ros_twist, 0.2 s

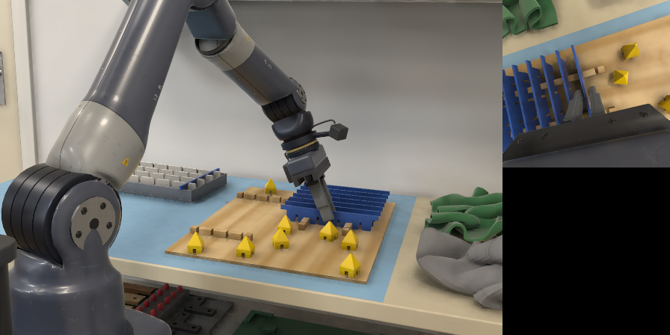R 521 -241 832, 0 -42 -91, -100 -1 0, 16. Base. Camera -534 -448 1171, 92 31 -23, 33 -94 2

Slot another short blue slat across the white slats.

twist: {linear: {x: 0.000, y: 0.000, z: 0.000}, angular: {x: 0.00, y: 0.00, z: 0.00}}
gripper: {position: 0.001}
cmd_vel: {linear: {x: 0.000, y: 0.000}, angular: {z: 0.00}}
